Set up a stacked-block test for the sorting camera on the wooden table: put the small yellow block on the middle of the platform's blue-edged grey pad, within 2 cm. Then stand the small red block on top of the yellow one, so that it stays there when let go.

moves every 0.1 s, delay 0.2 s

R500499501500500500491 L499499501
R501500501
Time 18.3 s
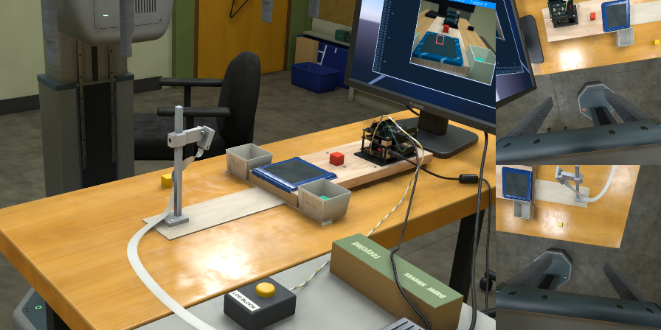C523 R434582553500600500422500437128e355542546 L527576641500600500422500437128e573531708

R504501501500500500491e504498499
R510505501e508494499
R516508501500500500491e512489499
R523512500e519491498 L500500502
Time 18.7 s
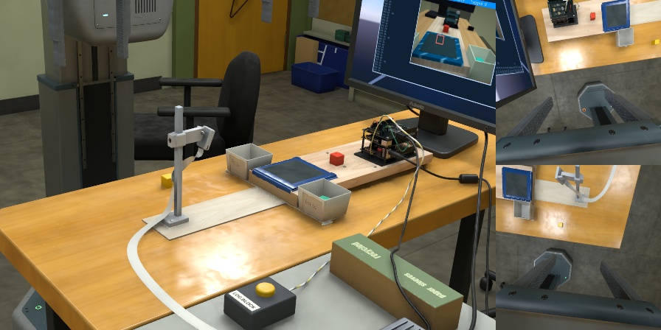C523 R435582553500600500422500437110e355542546 L527575641500600500422500437128e573531708

R529515499500500500491
R534519499
R536524499499500499491
R537528499499500499500
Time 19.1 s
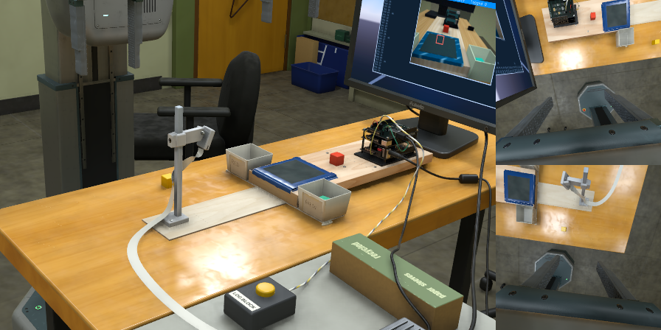C523 R443587553499600501422500437092e360539546 L527576641500600500422500437128e573531708

R536533499499500499491
R534536499
R530540499500500499491
R527542499
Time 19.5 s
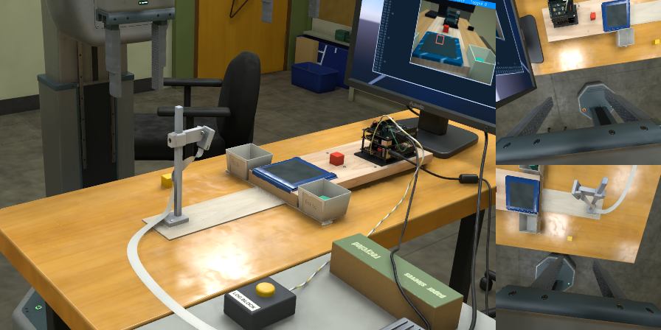C523 R456597552500600500422500437074e371543544 L527576641500600500422500437128e573531708

R523545500499500500491
R519544500
R514542501e514519501
R509537500
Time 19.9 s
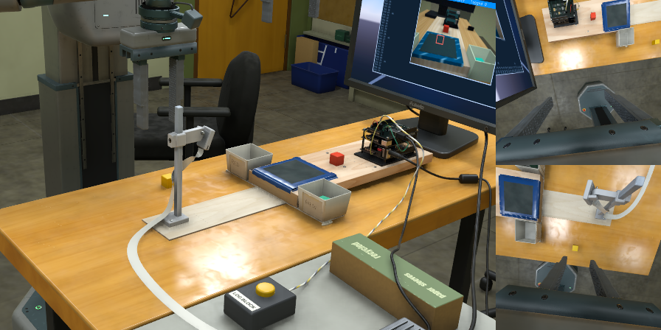C523 R465612551499600500422500437056e380550544 L527576641500600500422500437128e573531708

R505532501
R502525501500500499500
R500518501
R499511501
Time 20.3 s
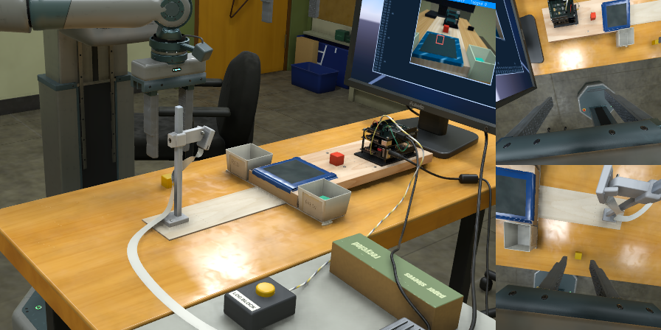C523 R469624551499600500422499437056e384556544 L527576641500600500422500437128e573531708

hold
hold
hold
hold
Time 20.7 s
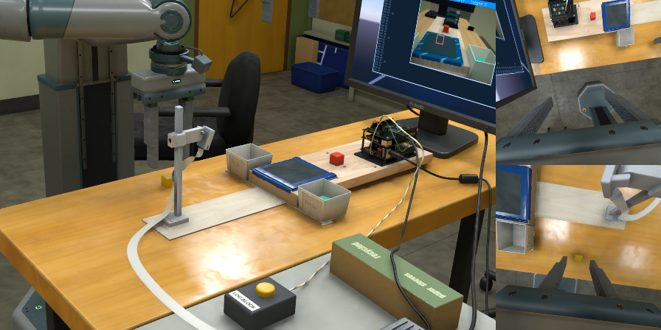C523 R469628551500600500422500437056e384559544 L527576641500600500422500437128e573531708

hold
hold
R498498501
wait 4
R500502501
R500505501
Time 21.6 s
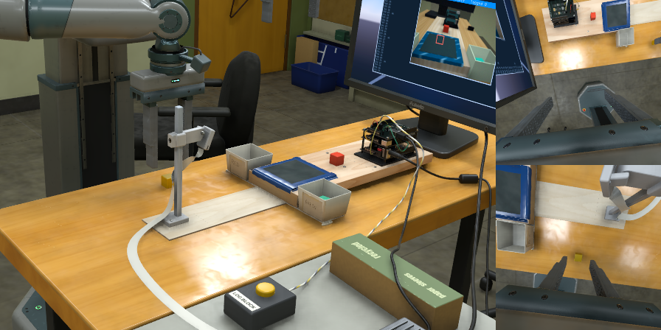C523 R468628552500600500422500437056e384559544 L527576641500600500422500437128e573531708

R500511501
R500516500
R500519500
R500519500
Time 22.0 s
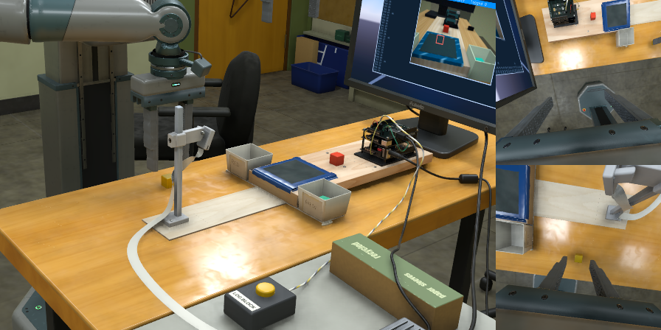C523 R469631552500600500422500437056e384560544 L527576641500600500422500437128e573531708

R500516500
R499512500
R500507500
hold
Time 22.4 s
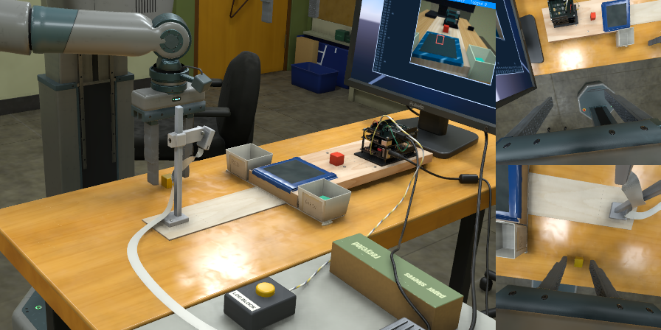C523 R469637551500600500422500437056e384564545 L527576641500600500422500437128e573531708

hold
R499499501500500500493
hold
R499499501500500500493
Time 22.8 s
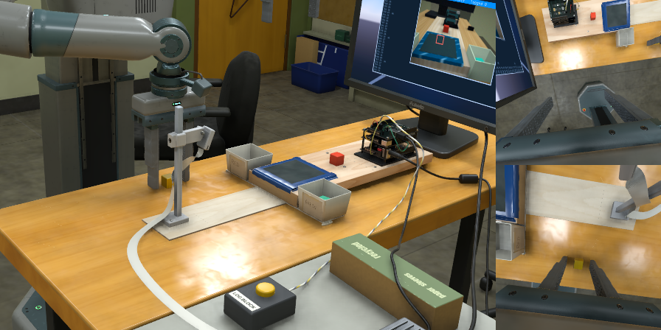C523 R469638551500600500422500437056e384565545 L527576641500600500422500437128e573531708

hold
R499499501500500499493
hold
R499499501500500500493
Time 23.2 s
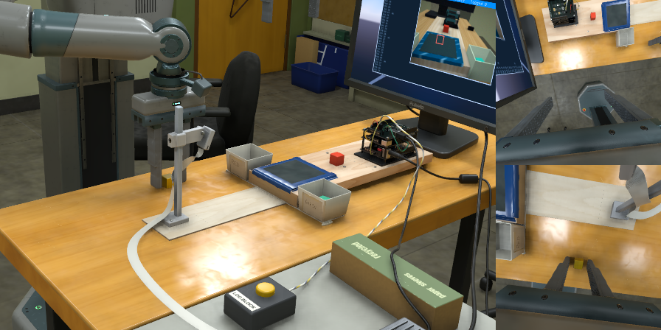C523 R469638551500600500422500437036e384565545 L527576641500600500422500437128e573531708

hold
R500499500500500500493
hold
R499499501500500500493
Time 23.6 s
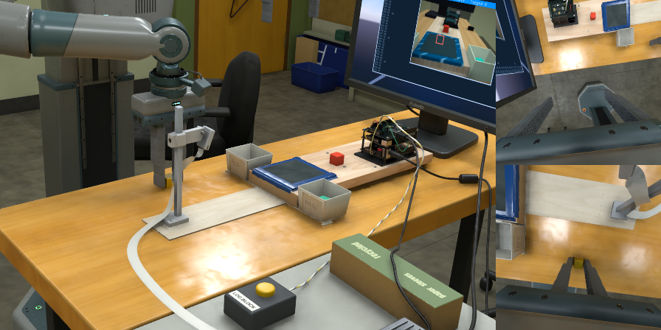C523 R469638551500600500422500437022e384565545 L527576641500600500422500437128e573531708

hold
hold
hold
R500499501500500500493
R500499500500500500504
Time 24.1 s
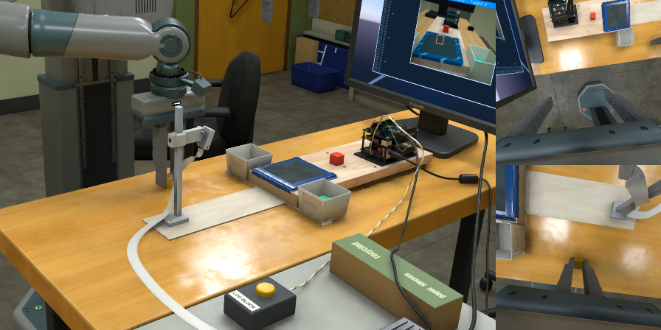C523 R469638551500600500422500437020e384565545 L527576641500600500422500437128e573531708

hold
hold
R499499501
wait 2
R499497501
R500494501
R501488501
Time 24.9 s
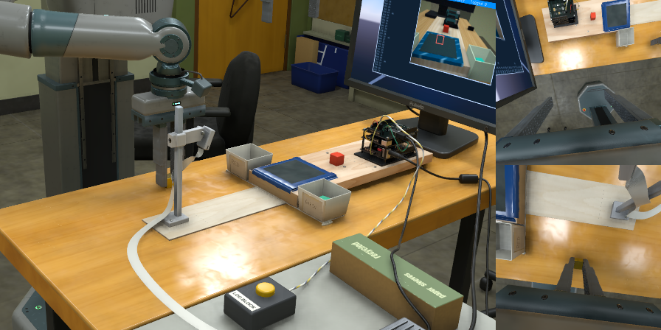C523 R469638551500600500422500437020e384565545 L527576641500600500422500437128e573531708

R502483502
R504477503
R506473504
R510470505
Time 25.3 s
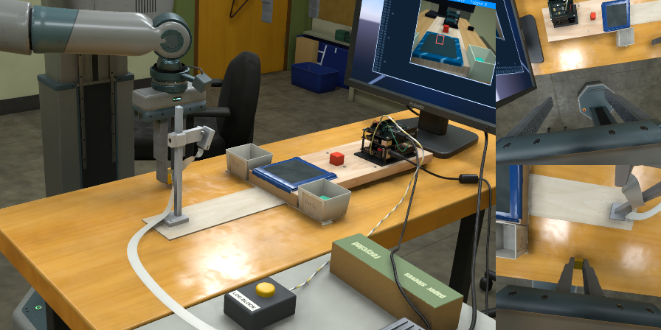C523 R469635551500600500422500437020e384563545 L527576641500600500422500437128e573531708

R515467507
R522467509
R528469511
R535472512
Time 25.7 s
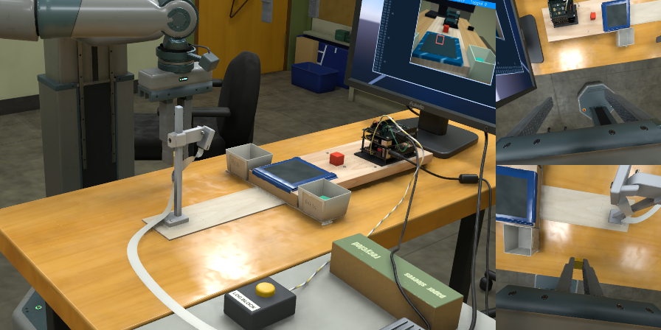C523 R473626553500600500422500437020e388559545 L527576641500600500422500437128e573531708

R540476512
R544480512
R546483511499500499500
R548488508
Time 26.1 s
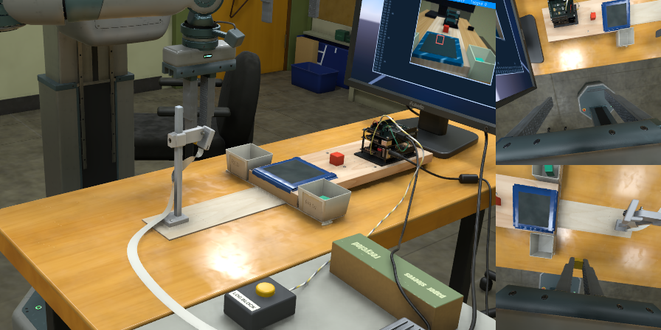C523 R484616556500600500422500437020e399554546 L527576641500600500422500437128e573531708

R549491506
R549496503
R548500500
R546505498
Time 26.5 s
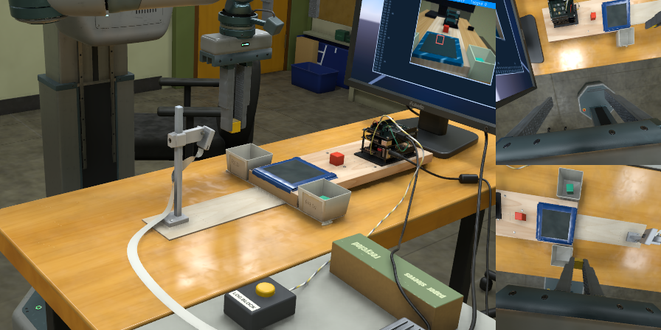C523 R500612559500600500422500437020e416551551 L527576641500600500422500437128e573531708

R543510496
R537516495
R531522495
R523526495
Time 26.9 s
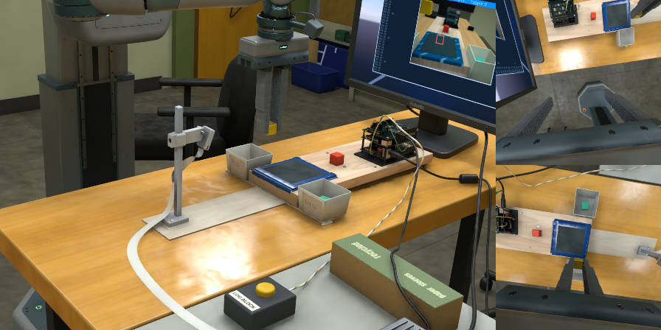C523 R517613558500600500422500437020e431551559 L527576641500600500422500437128e573531708

R516527495
R508525496
R503522497
R500516499
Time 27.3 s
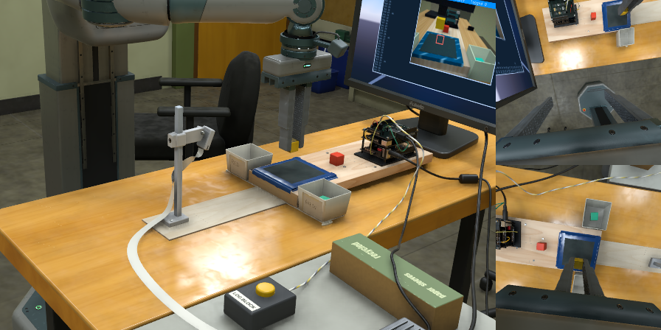C523 R526621557500600500422500437020e441555566 L527576641500600500422500437128e573531708

R499511499
hold
hold
hold
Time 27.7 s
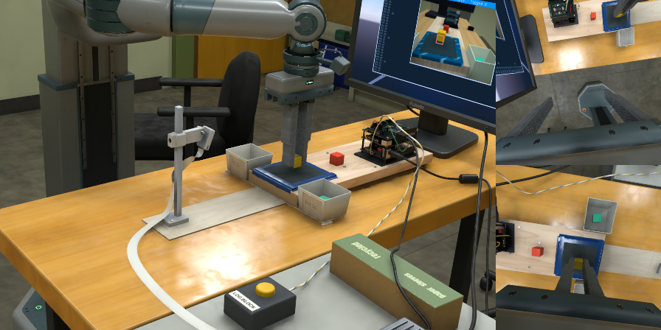C523 R528628556500600500422500437020e442558567 L527576641500600500422500437128e573531708

hold
hold
hold
R497499500
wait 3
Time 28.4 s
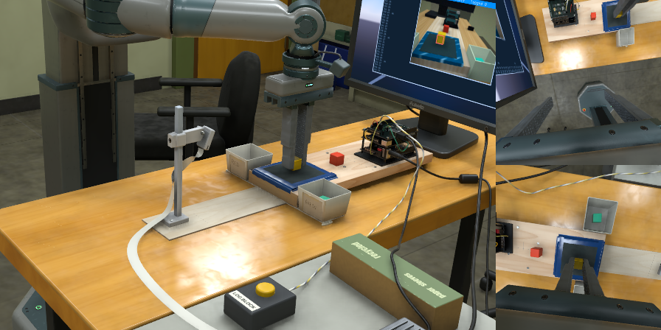C523 R527628556500600500422500437020e442559567 L527576641500600500422500437128e573531708

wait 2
R498501500
R498502500
R498503500
R498502501
R498501501
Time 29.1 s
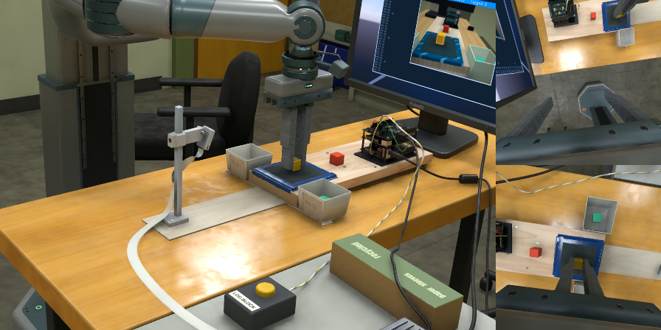C523 R527629556500600500422500437020e442559567 L527576641500600500422500437128e573531708

R498501501
R498501500
R498502500
R498499500
hold
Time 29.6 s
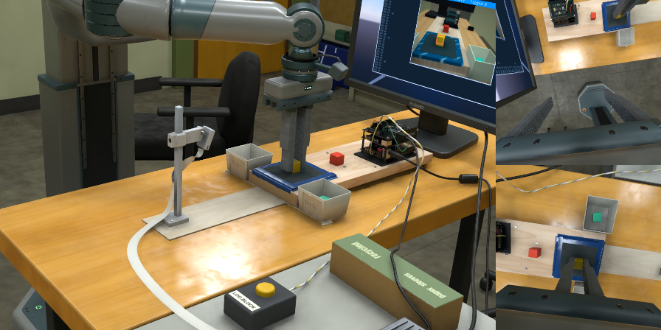C523 R527630556501600500422500437020e442559567 L527576641500600500422500437128e573531708

hold
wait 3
R498499500500500500530
hold
hold
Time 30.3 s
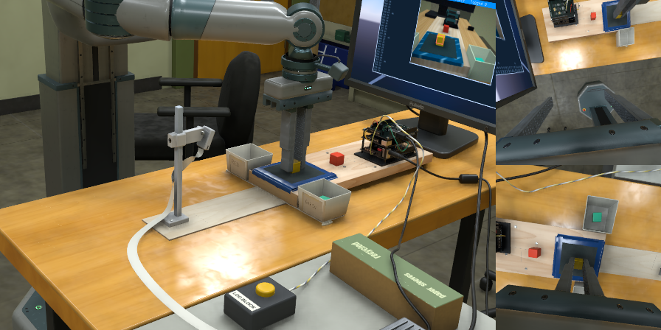C523 R527630556500600500422500437020e442559567 L527576641500600500422500437128e573531708

R499499501
hold
hold
hold
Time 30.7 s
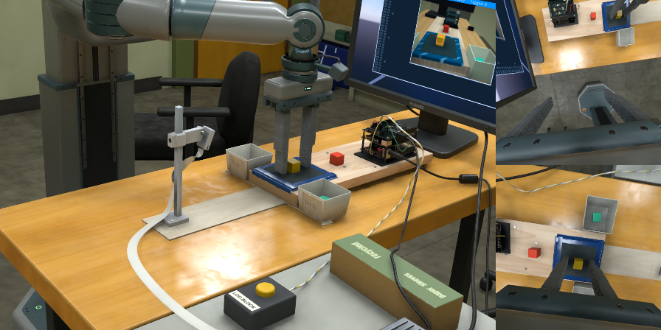C523 R527630556500600500422500437050e442559567 L527576641500600500422500437128e573531708

R498497500
R498494500
R499489500
R499485501
R500480502
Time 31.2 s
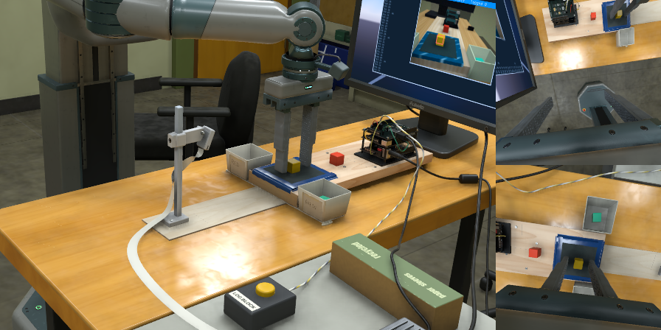C523 R527629555500600500422500437050e442559567 L527576641500600500422500437128e573531708

R502477503
R507476506
R513478509
R519483513
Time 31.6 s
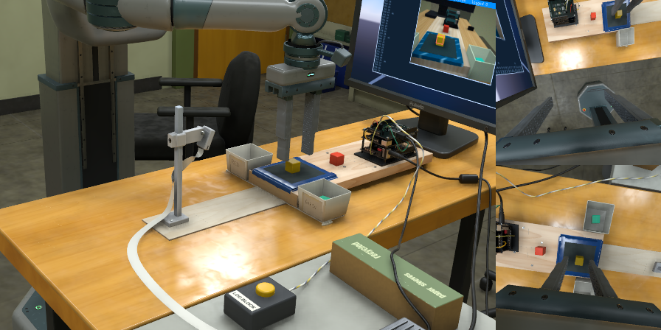C523 R528623556500600500422500437050e442556567 L527576641500600500422500437128e573531708

R523488517
R526493519
R527498520
R527503520
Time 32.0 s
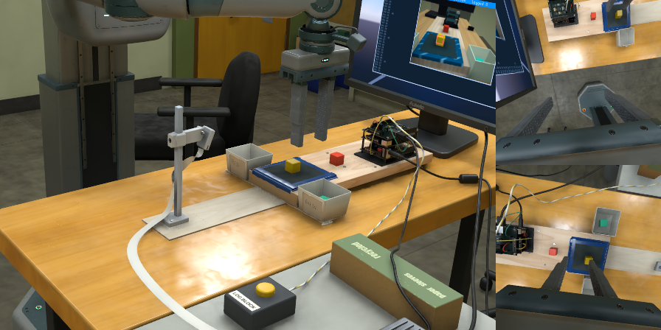C523 R535617560500600500422500437050e449552572 L527576641500600500422500437128e573531708

R526508519
R523513517
R518518514
R511521510
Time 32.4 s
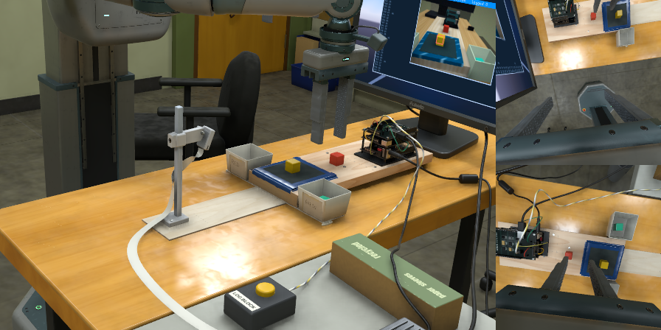C523 R545619567500600500422500437050e460552584 L527576641500600500422500437128e573531708

R504522506
R499521503
R497518502
R497513501
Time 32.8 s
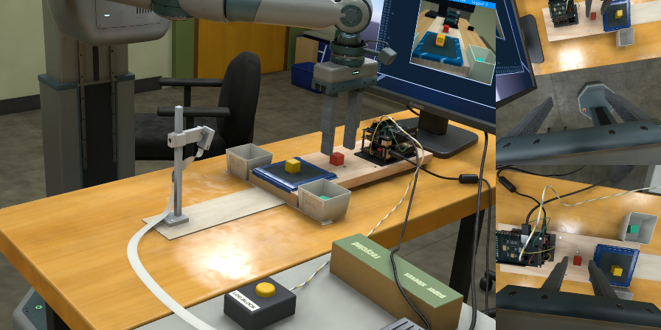C523 R550626570500600500422500437050e467555595 L527576641500600500422500437128e573531708

R497508501
R497504501
hold
hold
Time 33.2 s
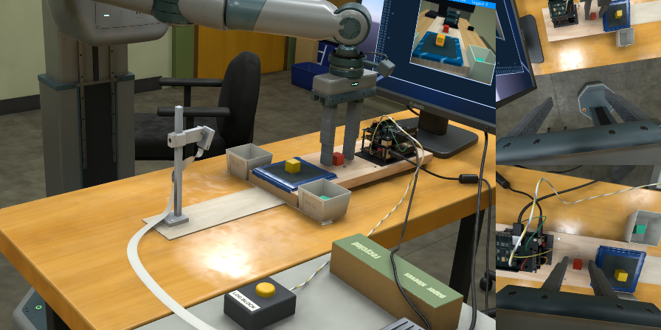C523 R550631570500600500422500437050e468558596 L527576641500600500422500437128e573531708

hold
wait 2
R497498502500500500493
hold
R496498502500500500493
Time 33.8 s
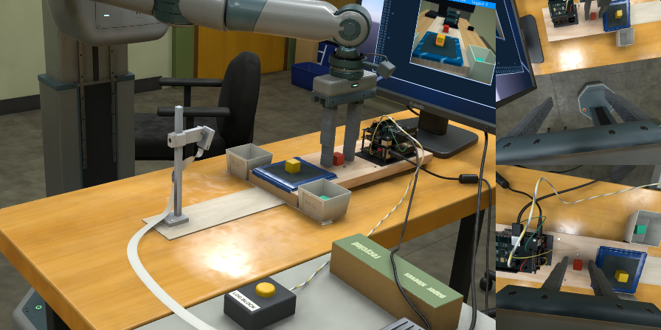C523 R550631570500600500422500437050e468559597 L527576641500600500422500437128e573531708

hold
R495499501500500500493
hold
R496499502500500500493
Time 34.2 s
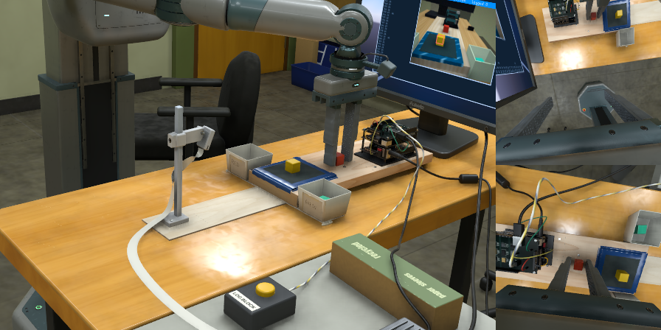C523 R550631570500600500422500437036e469558598 L527576641500600500422500437128e573531708

hold
R496498502500500499493
hold
hold
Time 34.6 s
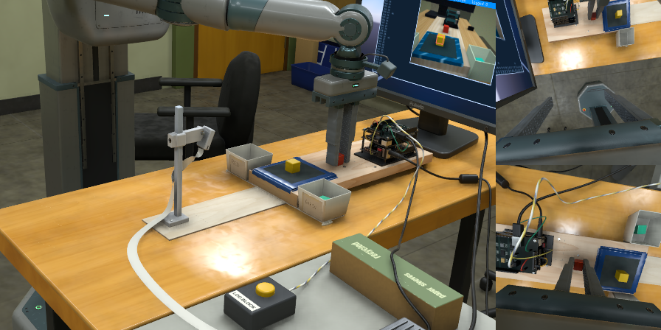C523 R550631570500600500422500437022e470558599 L527576641500600500422500437128e573531708

R496499501500500500500
R496499502500500500493
R496499502500500500504
hold
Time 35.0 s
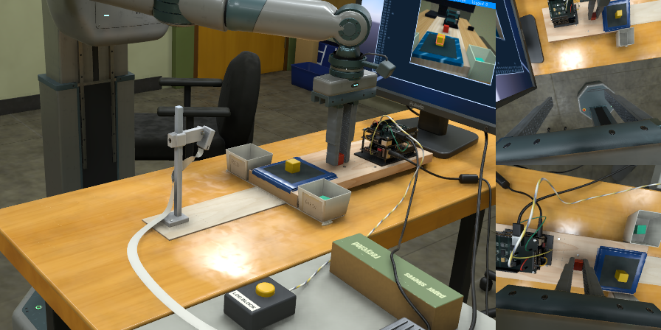C523 R550631570500600500422500437020e468559597 L527576641500600500422500437128e573531708

hold
hold
hold
hold
